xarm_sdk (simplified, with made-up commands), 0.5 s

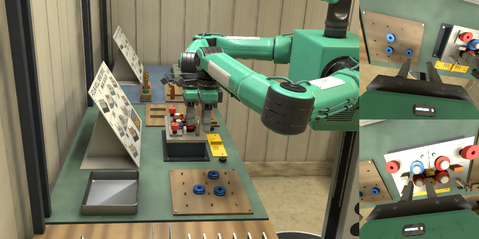R 536 21 107, 0 0 -100, 5 -100 0, 32. L 496 197 161, 1 0 -100, 5 -100 0, 46. Base. Camera 613 1374 633, -3 -93 -36, -100 2 3
right.set_servo_cartesian([535.9, 20.6, 107.2, -179.8, 0.2, 2.8])
right.set_gripper_position(246)
left.set_servo_cartesian([495.6, 196.7, 161.3, 179.9, -0.5, 2.8])
left.set_gripper_position(352)
base.move(0.0, 0.0, 0.0)

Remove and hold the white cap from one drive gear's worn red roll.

right.set_servo_cartesian([536.1, 19.8, 121.2, -179.8, 0.2, 2.8])
right.set_gripper_position(0)
left.set_servo_cartesian([495.6, 196.6, 161.3, 180.0, -0.5, 2.8])
base.move(0.2, -0.1, 0.0)
